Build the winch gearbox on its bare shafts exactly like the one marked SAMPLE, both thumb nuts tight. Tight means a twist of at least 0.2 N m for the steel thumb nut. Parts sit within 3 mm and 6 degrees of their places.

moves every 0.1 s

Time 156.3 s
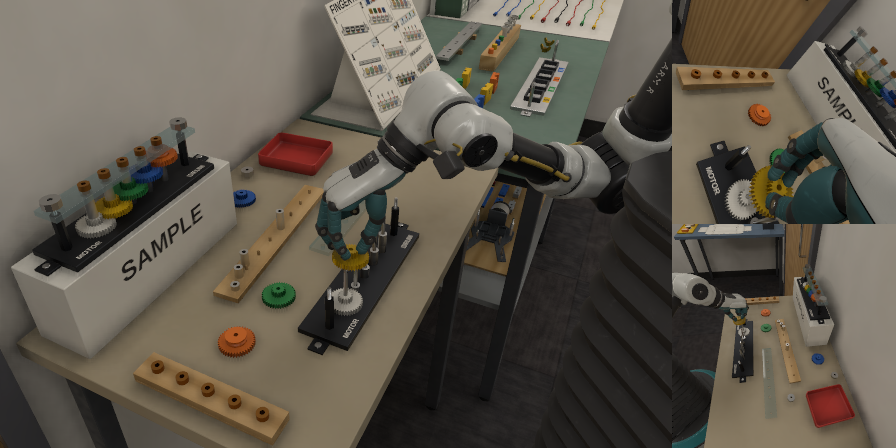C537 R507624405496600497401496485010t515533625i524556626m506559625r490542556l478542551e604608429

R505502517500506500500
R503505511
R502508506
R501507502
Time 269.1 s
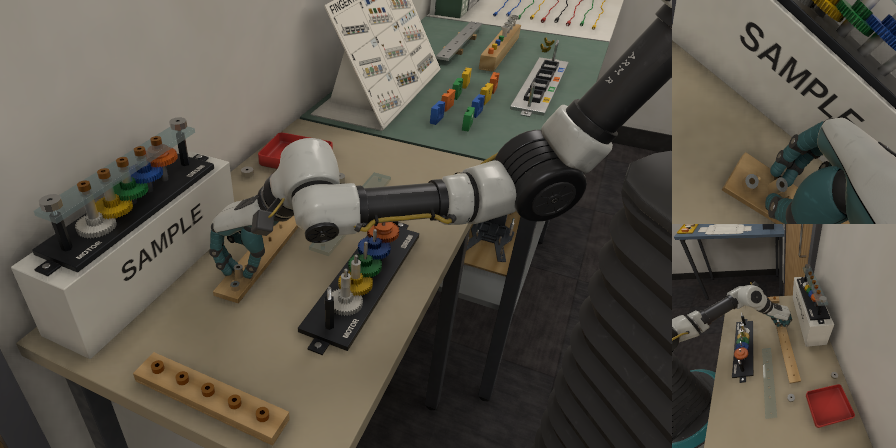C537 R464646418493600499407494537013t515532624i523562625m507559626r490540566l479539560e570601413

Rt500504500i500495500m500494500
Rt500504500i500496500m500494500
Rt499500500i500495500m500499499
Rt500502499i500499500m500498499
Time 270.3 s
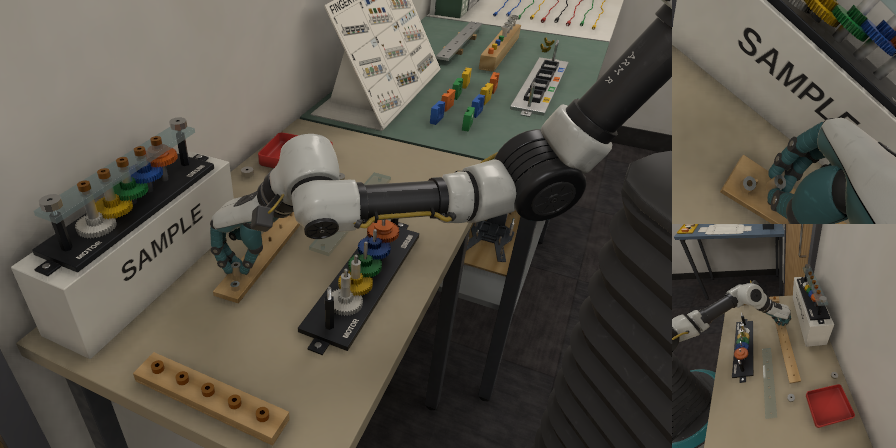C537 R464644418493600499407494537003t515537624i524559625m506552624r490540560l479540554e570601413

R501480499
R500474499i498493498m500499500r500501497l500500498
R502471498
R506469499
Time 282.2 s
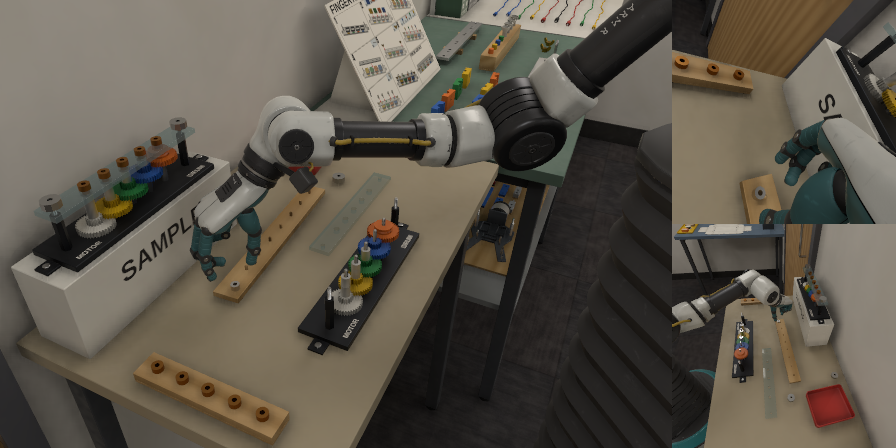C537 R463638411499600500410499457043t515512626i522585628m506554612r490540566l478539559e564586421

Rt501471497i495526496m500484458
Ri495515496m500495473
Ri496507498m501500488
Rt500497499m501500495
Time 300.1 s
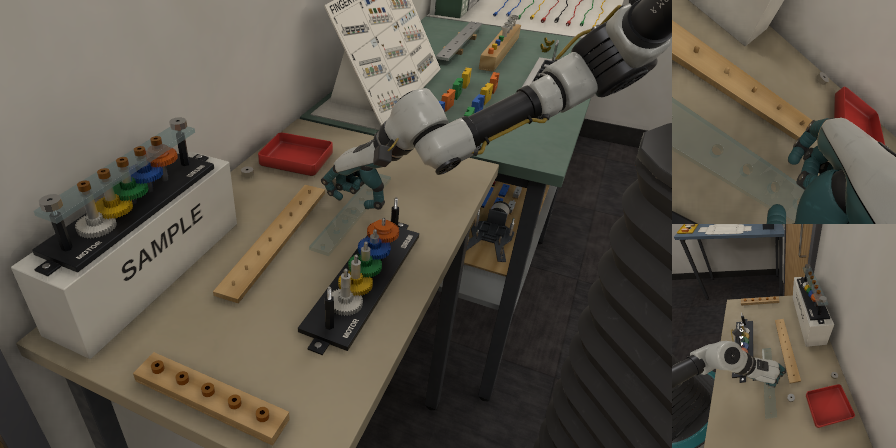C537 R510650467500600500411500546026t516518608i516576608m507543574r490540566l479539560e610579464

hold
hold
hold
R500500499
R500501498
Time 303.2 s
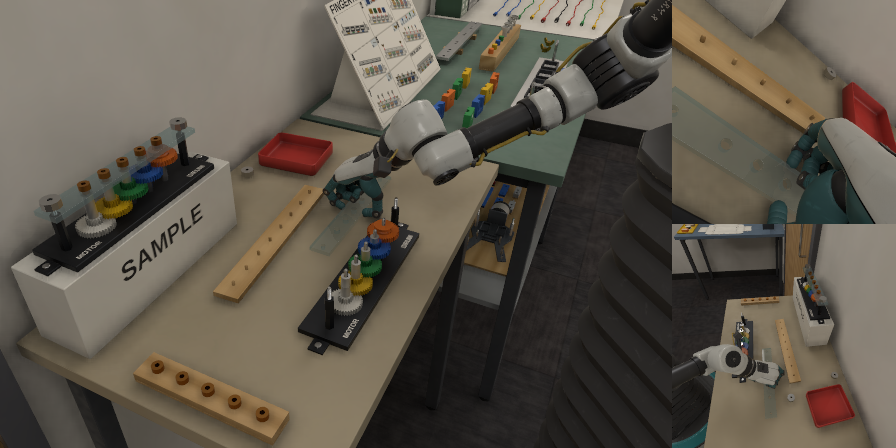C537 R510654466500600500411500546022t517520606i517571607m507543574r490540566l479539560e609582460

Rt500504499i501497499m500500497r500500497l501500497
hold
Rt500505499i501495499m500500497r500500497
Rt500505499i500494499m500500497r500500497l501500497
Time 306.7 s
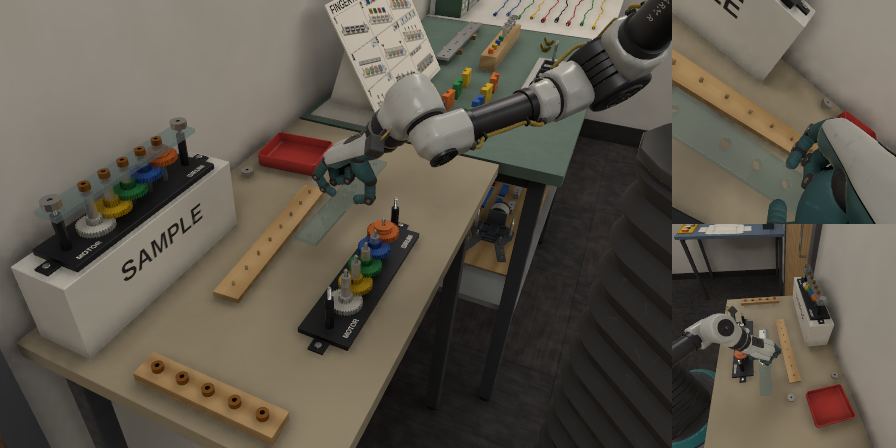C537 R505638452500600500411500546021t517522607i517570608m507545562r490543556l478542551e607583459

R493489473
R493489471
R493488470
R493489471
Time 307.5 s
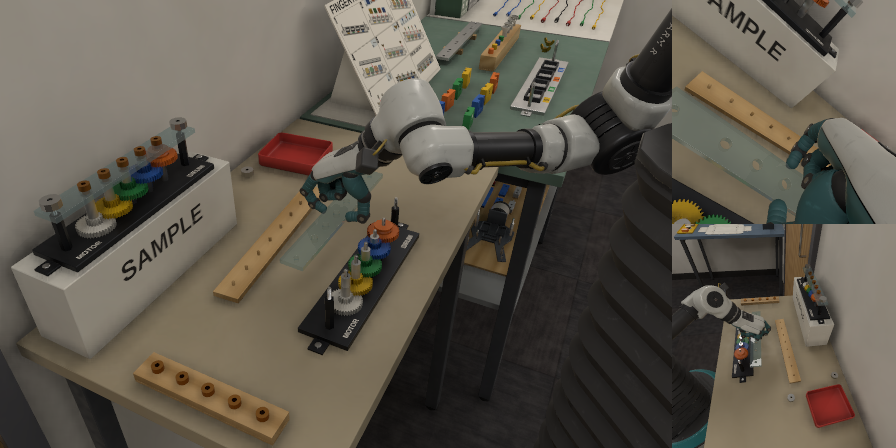C537 R502631430500600500411500546021t517522607i517570608m507545562r490543556l478542551e602596435

R511496477
R514498481
R515499483
R514499485
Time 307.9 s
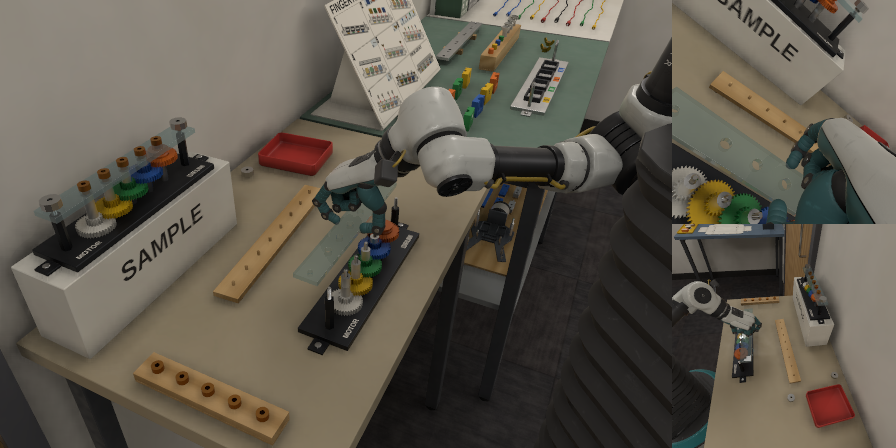C537 R508631422500600500411500546021t517522607i517570608m507545562r490543556l478542551e606599425

R513499487
R510499490
R508500492
R505501495
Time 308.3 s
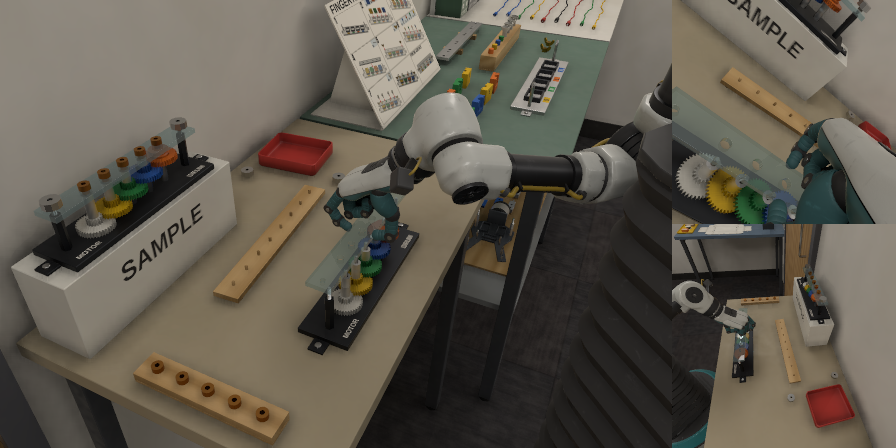C537 R512631419500600500411500546021t517522607i517570608m507545562r490543556l478542551e610601420

R502502497
hold
hold
hold
R501499499
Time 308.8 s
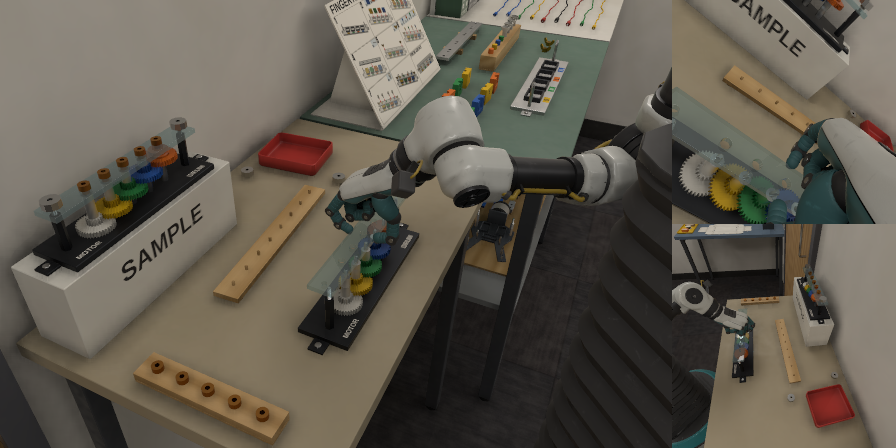C537 R512632418500600500411500546021t517522607i517570608m507545562r490543556l478542551e611601419

R503499499499499499500
R504500500498498499500
R503499501498498499500
R502499500498499500500
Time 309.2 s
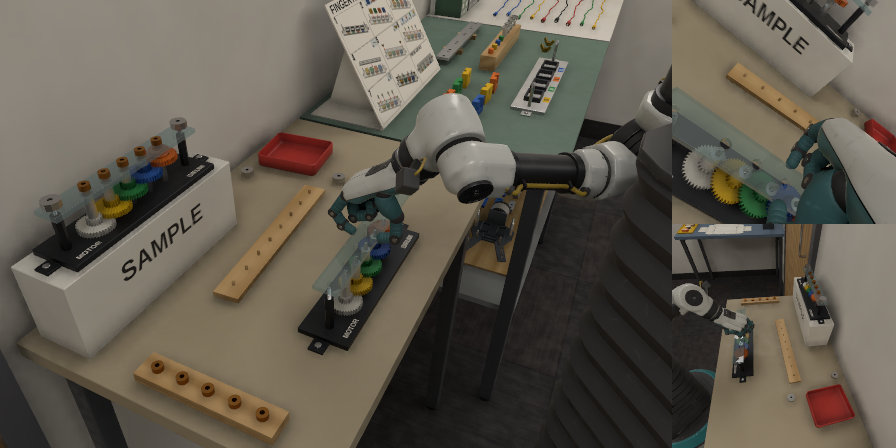C537 R513632419501600498410502544021t517522607i517570608m507545562r490543556l478542551e612600422

hold
hold
Rt499509497i501492498
hold
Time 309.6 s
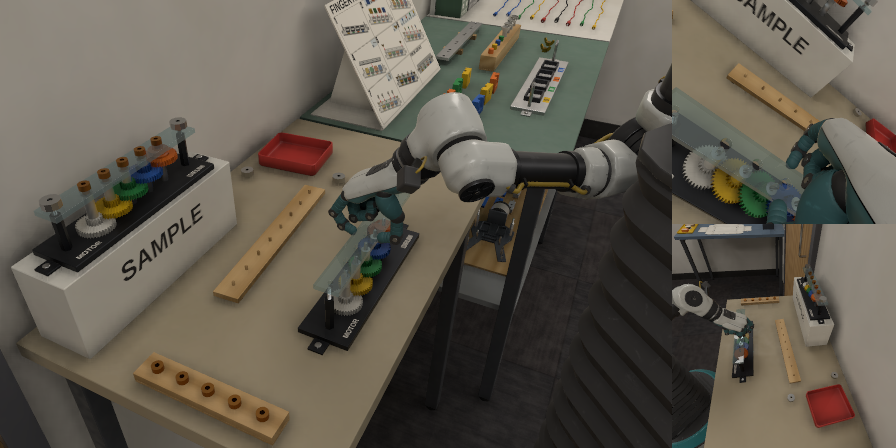C537 R513632419501600497410502544021t517522607i517570608m507545562r490543556l478542551e612600423

hold
R500499500
R499499500
hold
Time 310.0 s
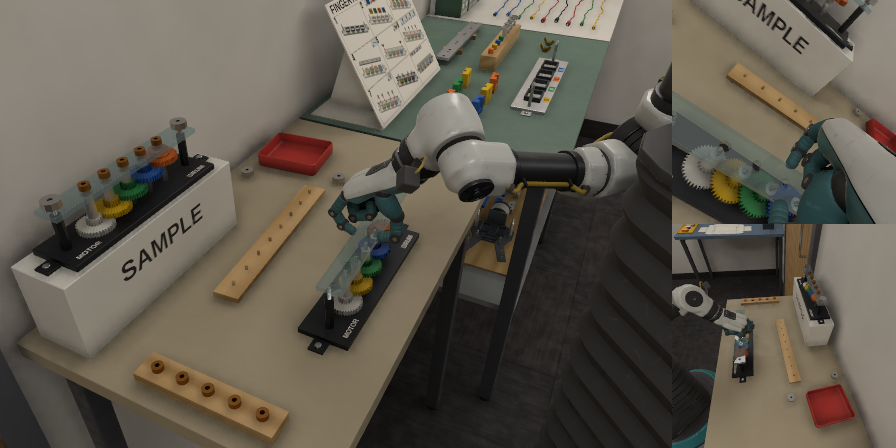C537 R513633419501600497410502544020t516522607i517571608m507545562r490543556l478542551e612600423

R500499499
R500500499
R500501499
R500502499
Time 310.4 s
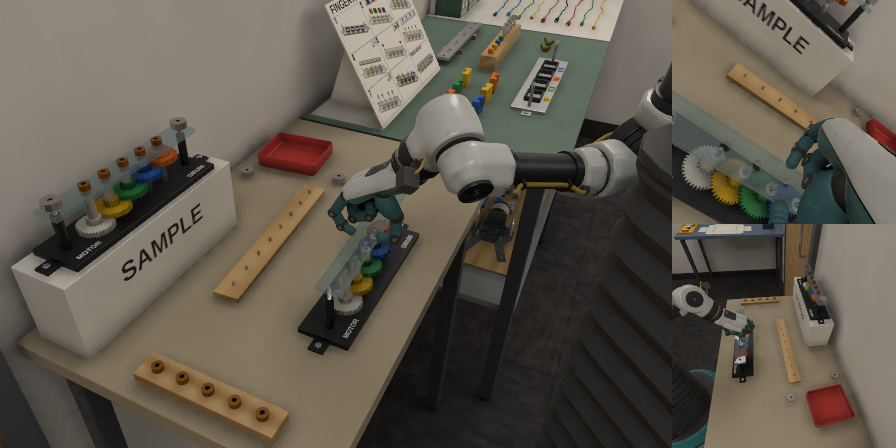C537 R513633419501600497410502544020t516522607i517571608m507545562r490543556l478542551e612600423

R500498499
Rt502508497
hold
hold
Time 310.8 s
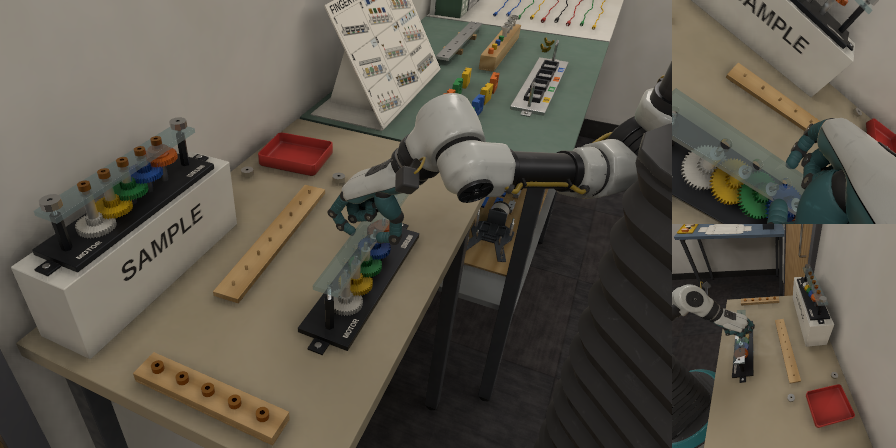C537 R513633419501600497410502544020t517522606i517571608m507545562r490543556l478542551e612600423

hold
hold
hold
R500499498
R501499498
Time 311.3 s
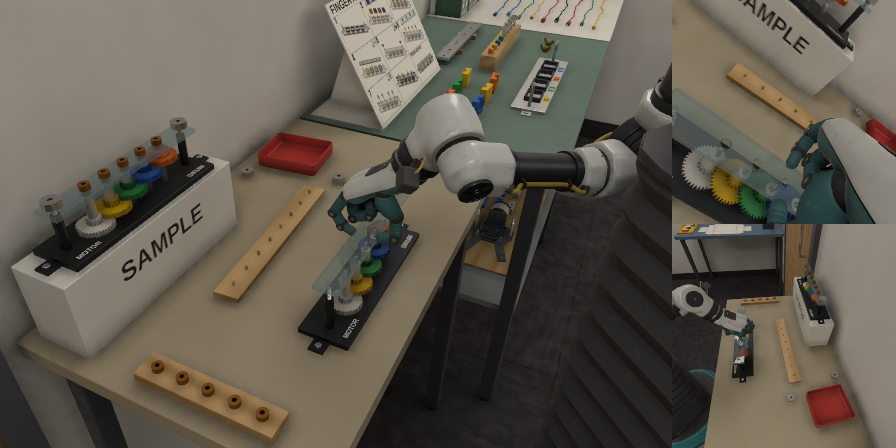C537 R513633419501600497410502544020t517522606i517571608m507545562r490543556l478542551e612600423

hold
hold
R500500499
R500501499
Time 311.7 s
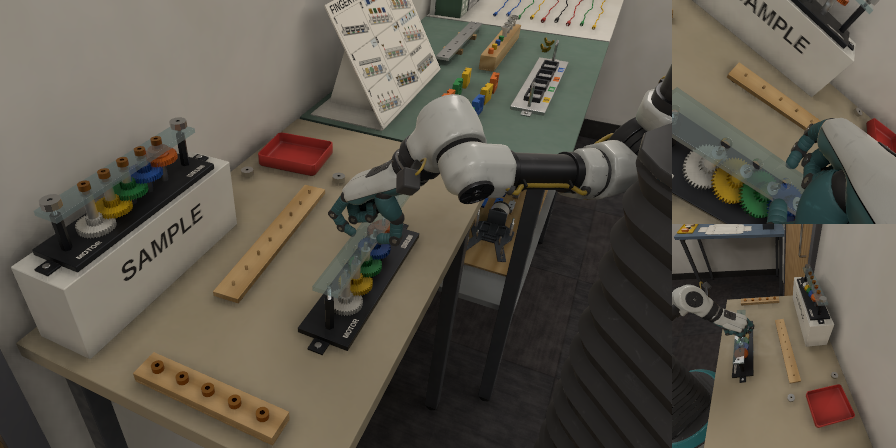C537 R513633419501600497410502544020t517522606i517571608m507545562r490543556l478542551e612600423

R500501499
R500501499
R500501499
hold
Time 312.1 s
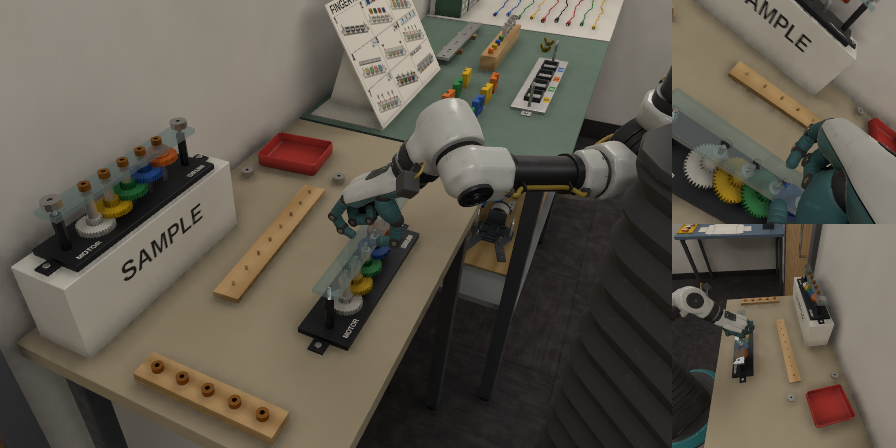C537 R513634419501600497410502544020t517522606i517571608m507545562r490543556l478542551e613600423

R500499500
R500499500
hold
Rt500508497i502491496
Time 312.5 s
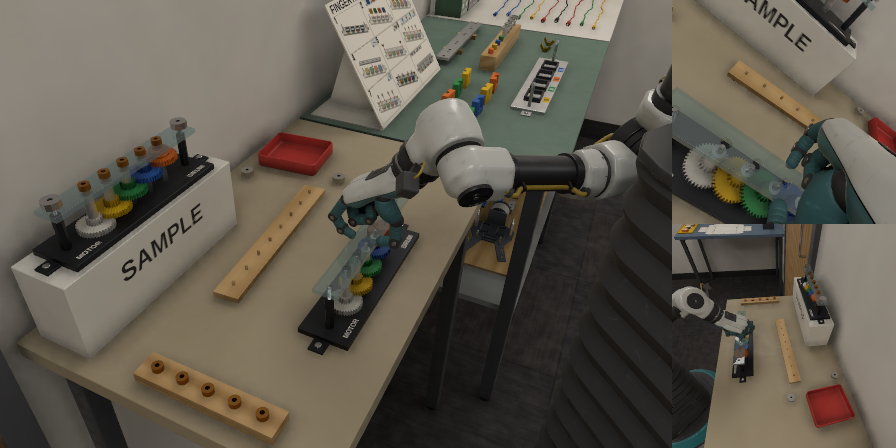C537 R513634419501600497410502544020t517522606i517571608m507545562r490543556l478542551e613600423

hold
R500500499
R500501499
R500502498
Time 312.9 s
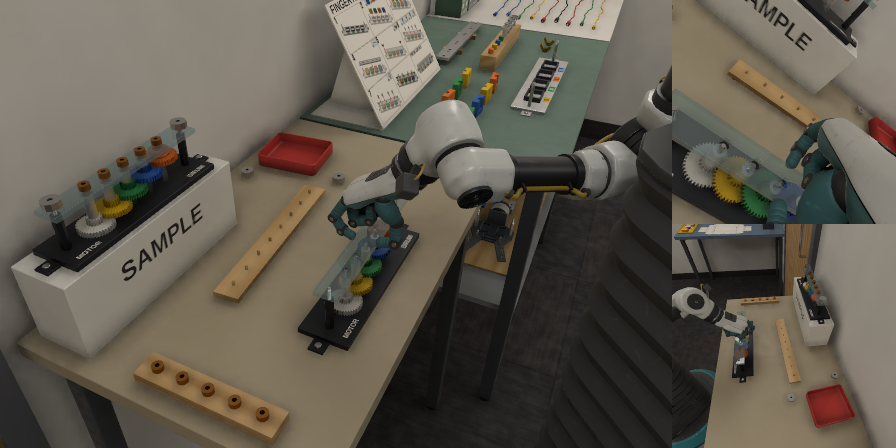C537 R513635419501600497410502544020t517522606i517571608m507545562r490543556l478542551e613600423

R500501498
R500501498
R500501499
R500502499
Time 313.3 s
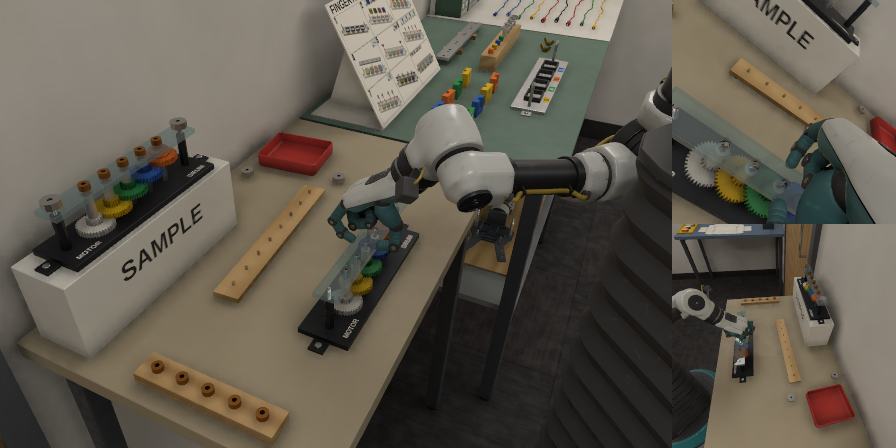C537 R513636419501600497410502544020t517522606i517571608m507545562r490543556l478542551e613600422

R500502499
R500502499
R500502499
R500502499
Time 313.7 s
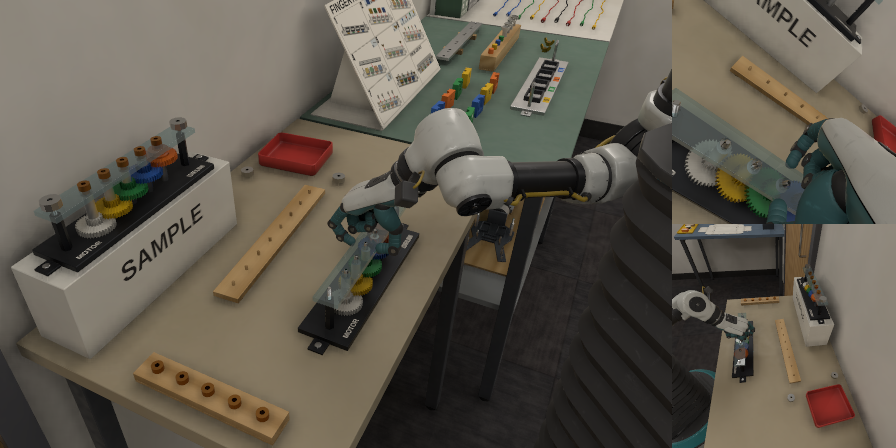C537 R513638419501600497410502544020t517522606i517571608m507545562r490543556l478542551e613600422

R500502499
R500502499
R500498499
R500498499
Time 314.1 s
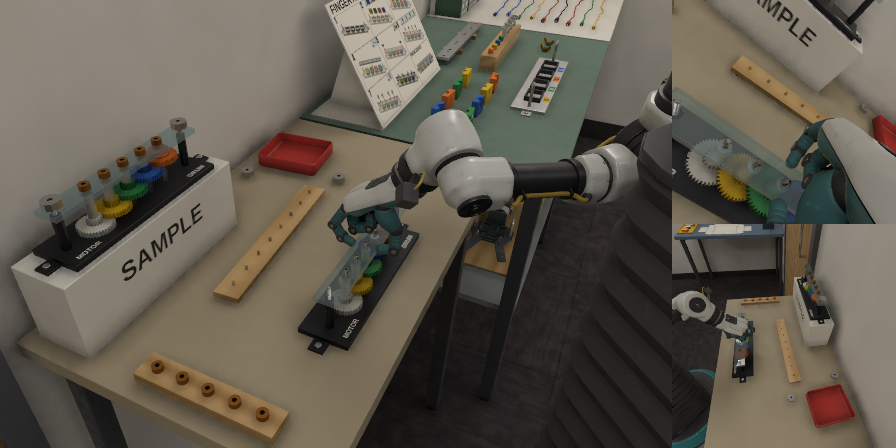C537 R513638419501600497410502544020t517522606i517571608m507545562r490543556l478542551e613600422

hold
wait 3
Rt500506498i501493498
Rt500502499i500498499
Rt500499500i500501500
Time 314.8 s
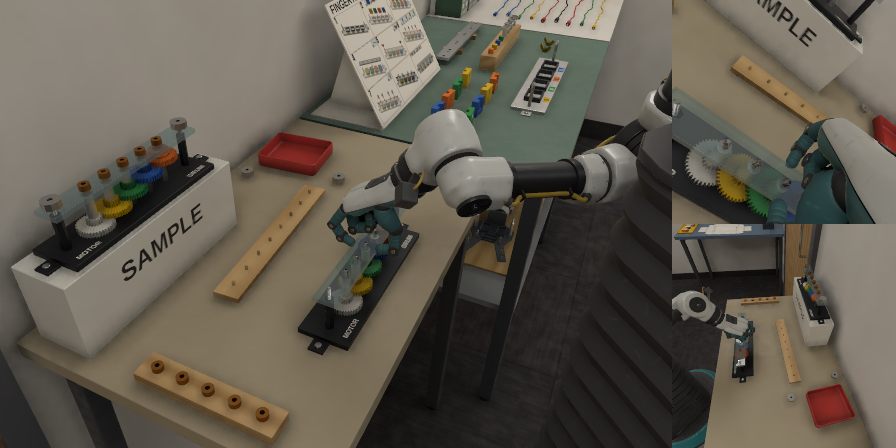C537 R513638419501600497410502544021t517522606i517571608m507545562r490543556l478542551e613600422

Rt500496500i500503500
Rt498495501i500505500
Rt497493501i499507500m500499505r500500503l500498504
Rt499496501i499505500m500498507r500499504l500499503
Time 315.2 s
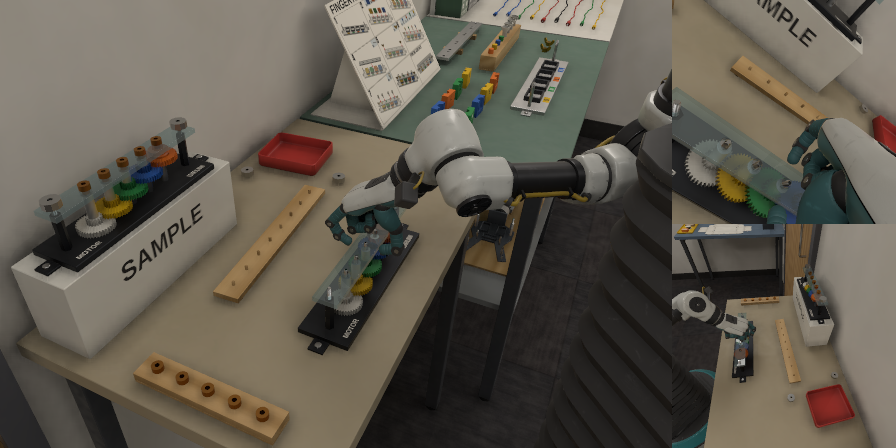C537 R513638418501600497410502544030t515516607i517577608m507545565r490543557l478541552e613600422

Rt500498500m500499508r500498507l501498506
Rm500499507r500499504l500499503
Rr499501504
Rm500500503r500500502l500500502
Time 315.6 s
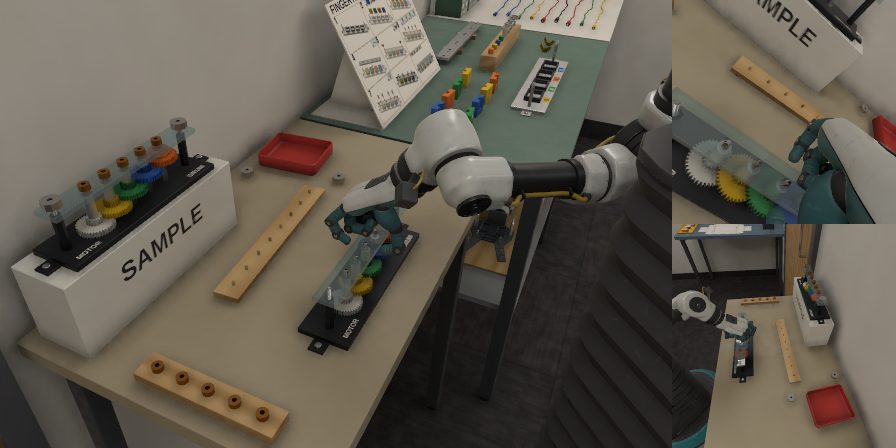C537 R513638419501600497410502544030t516515607i516579608m507543573r490542563l478539556e613600422

Rr500500502l501499502
Rl501500502
Rr500499501l500500502
Rr500499501
R500498499l500500501
R501496499r500500501
R501493499
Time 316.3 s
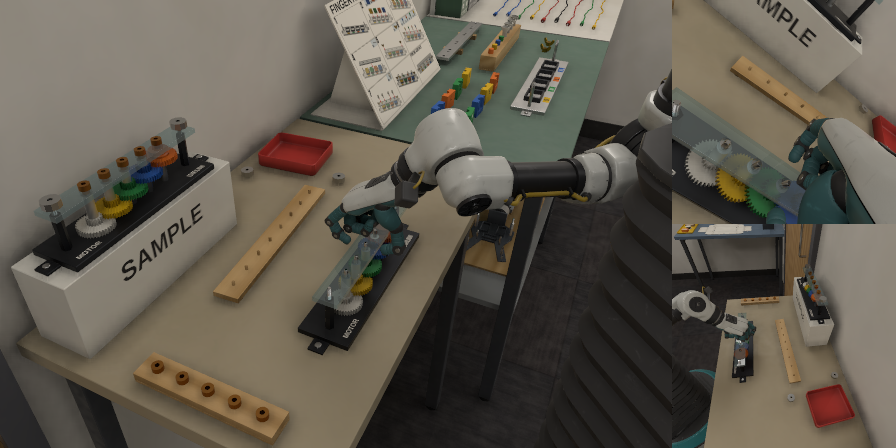C537 R513637419501600497410502544031t516515607i516579608m507544574r490540566l479539560e613600422

R501491499
R500489499
R500487499
R500486499
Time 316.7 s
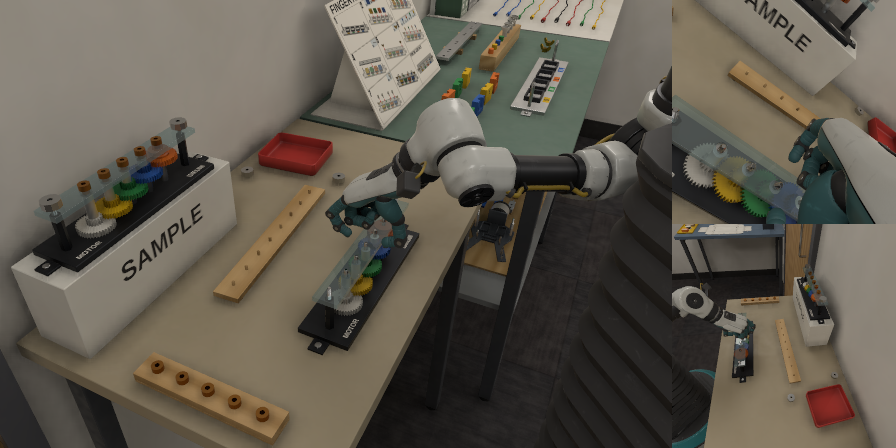C537 R513633419501600497410502544031t516515607i516579608m507544574r490541566l479539560e613600423

R499485497
R497485494
R495487490500499500500
R493489486500497500500
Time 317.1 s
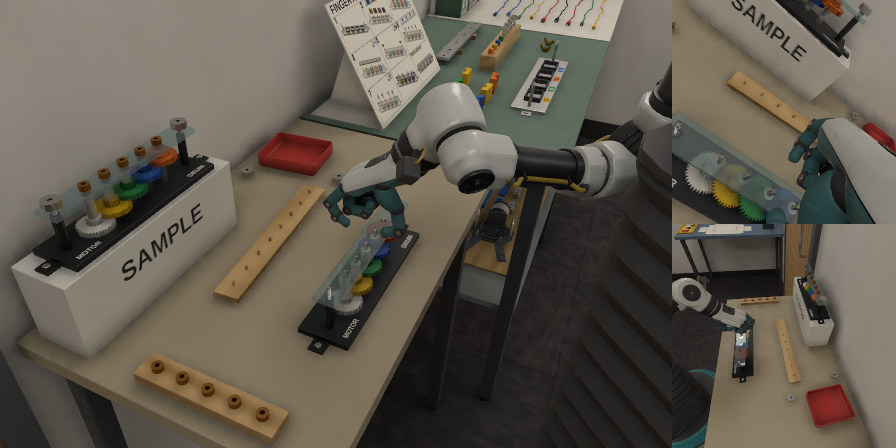C537 R512628417501600497410502543031t516515607i516579608m507544574r490541566l479539560e610600421

R491493483500493500500
R489496480500489500500
R489498479500486500500
R489499479500485500500
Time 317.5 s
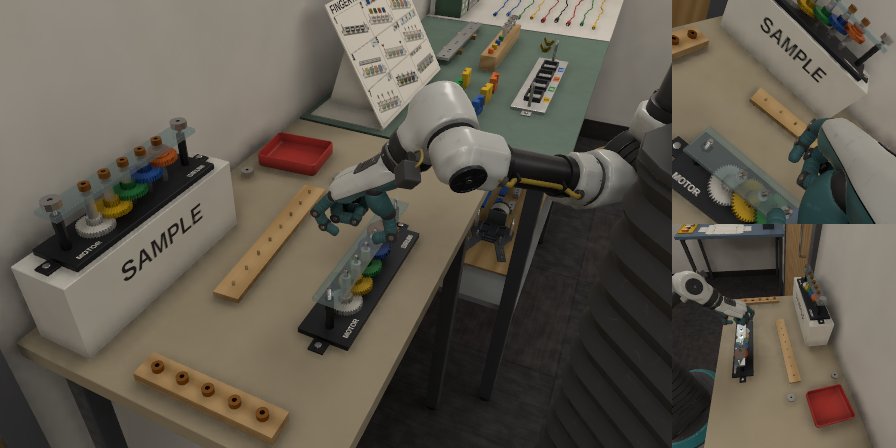C537 R508626409501600497405502530031t516515607i516579608m507544574r490541566l479539560e606601414

R490500479501485501500
R489500477500484501500
R488499477500483500500
R487497477500482500500
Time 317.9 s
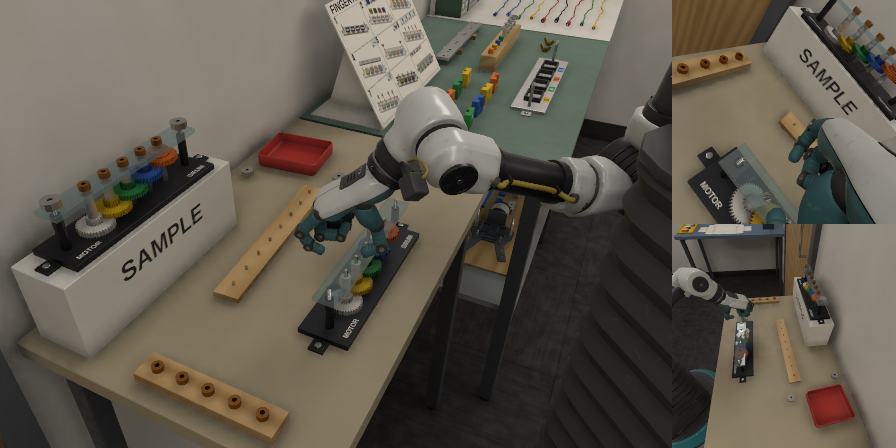C537 R503627401502600498400502508031t516515607i516579608m507544574r490541566l479539560e602601409

R488498476500482501500
R488499475500482501500
R488500475500482500500
R488499475500482500500
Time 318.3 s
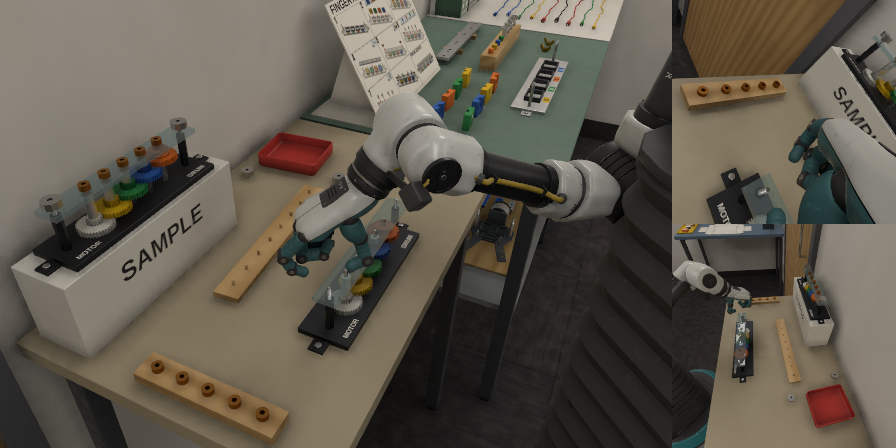C537 R498627391502600499402501481031t516515607i516579608m507544574r490541566l479539560e596601405

R488498474500482501500
R487498474500482501500
R487498475499482501500
R488499475499482500500
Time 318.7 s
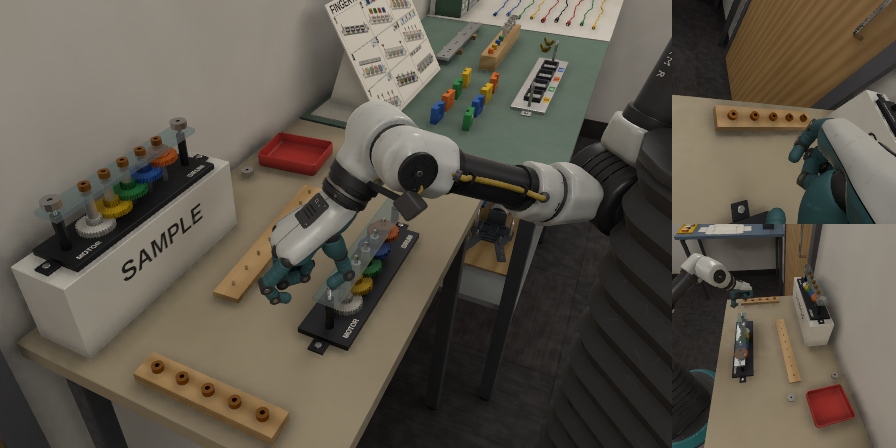C537 R492627380501600500410501457031t516515607i516579608m507544574r490541566l479539560e589599401

R489500476500482500500
R489501477500483501500
R490503478500483501500
R490505478500483501500
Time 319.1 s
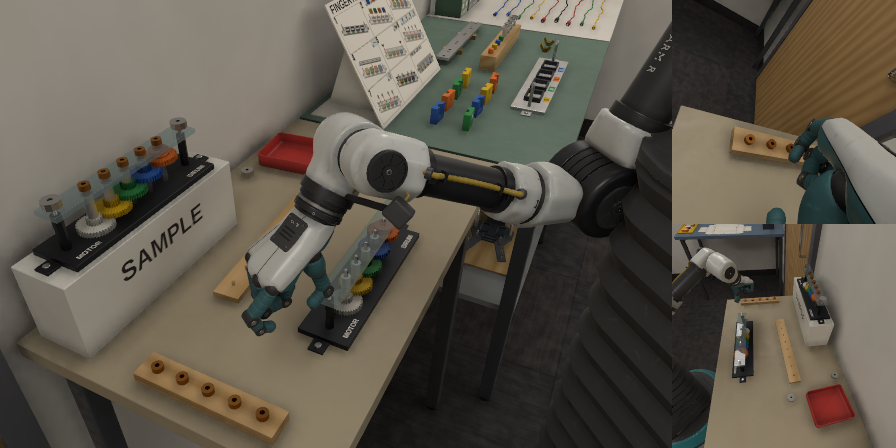C537 R487628371501600500424500435031t516515607i516579608m507544574r490541566l479539560e581596397

R491507479500486500500
R491508480500490500500
R492510481500494500500
R493511482
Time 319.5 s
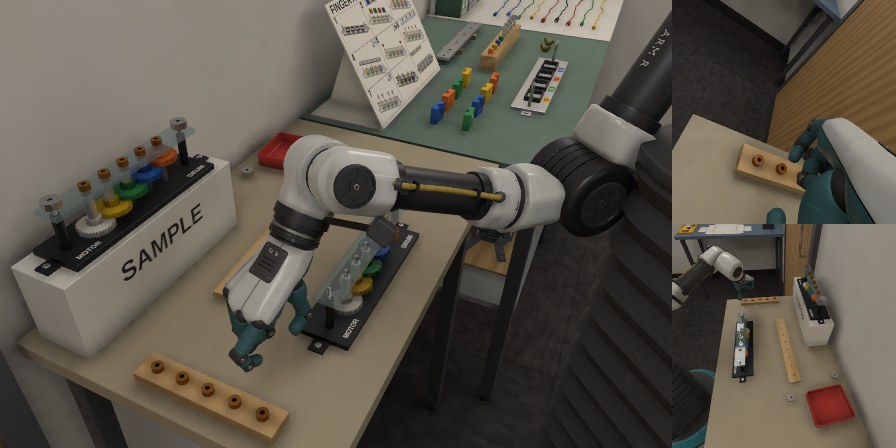C537 R483632363501600500435501424031t516515607i516579608m507544574r490541566l479539560e574592393

R494511484
R494510485
R495510486
R496509489
